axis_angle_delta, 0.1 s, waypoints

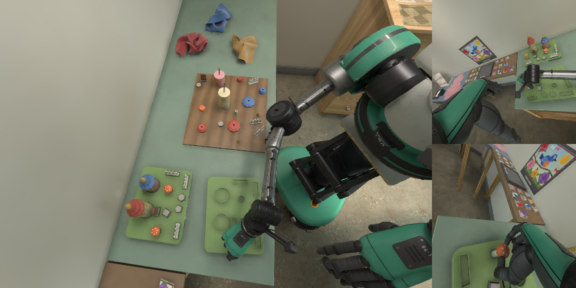R 630 98 62, -1 -1 -100, 92 39 -1, 15, tips 18 25 107, 18 67 108, 6 44 63, -10 42 56, -22 42 51. L 439 153 361, 0 0 -100, -100 0 0, 96, tips 15 12 123, 21 -106 124, 4 -106 125, -13 -107 122, -28 -104 102. Base. Camera 655 30 797, -12 -37 -92, -92 39 -3

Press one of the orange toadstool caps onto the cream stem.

right position: -0.1 0.0 -0.4; rotation: 0.42 -0.44 -0.79 0.6; gripper: 0.0; thumb: 0.0 0.8 -0.3; index: 0.2 -1.0 -0.4; middle: 0.0 0.0 0.0; ring: 0.1 0.0 0.1; little: 0.1 -0.1 0.1
left position: 0.0 -0.1 0.0
base: 0.0 0.0 0.0
